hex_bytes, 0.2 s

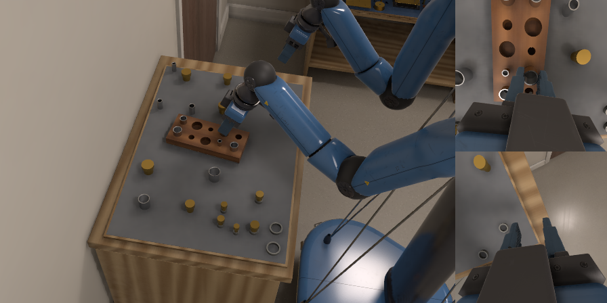R 208 956 1146, -31 94 13, 39 0 92, 40. L 35 1003 895, -31 94 14, 41 0 91, 25. Base. Camera 1070, 3 78 63, 100 -4 0

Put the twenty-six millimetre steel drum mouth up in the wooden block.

80080080080080080093A7F480081A8037C3800D79800800800
